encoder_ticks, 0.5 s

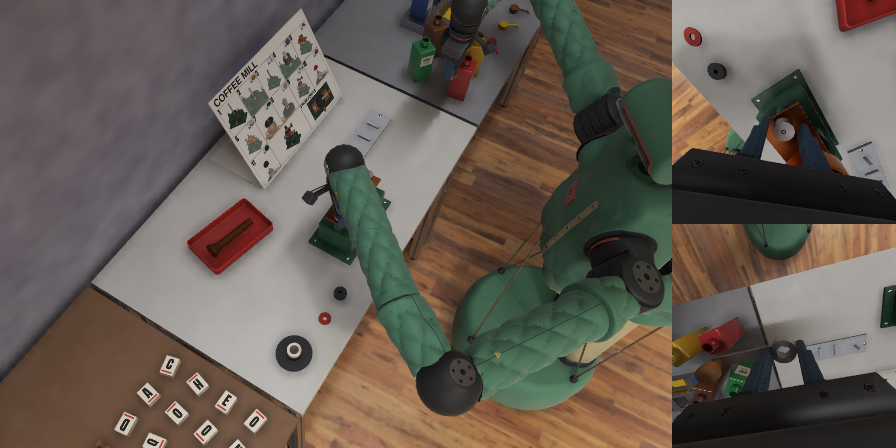R joints 116 67 -84 130 -62 106 -91, 509 -303 242, 0 0 -100, 38 93 0, 33. L joints 110 41 -98 105 106 -91 -93, 741 135 140, 0 0 -100, 39 -92 0, 40. Torso joints 480. Camera 691 897 1384, 4 -51 -86, -99 -15 4
3372,2815,1093,3528,1340,3251,1015,33,3300,2512,935,3247,3249,1013,987,40,480

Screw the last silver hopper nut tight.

3373,2814,1094,3529,1341,3253,1016,0,3300,2512,935,3248,3249,1013,987,36,480
